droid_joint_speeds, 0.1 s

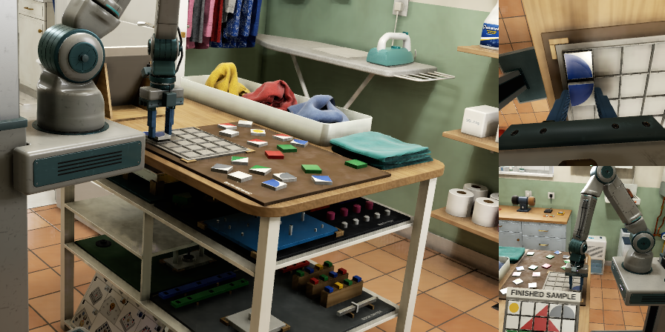R joints 10 32 26 137 -44 19 -28, 390 77 40, 0 0 -100, 99 -12 0, 41. Torso joints 529. Base. Camera -800 -1265 523, 72 62 -30, 67 -74 8

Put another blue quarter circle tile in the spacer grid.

[-0.08, 0.05, -0.09, -0.01, -0.06, -0.06, 0.06, 0.67, 0.000, 0.000, 0.000, 0.00]
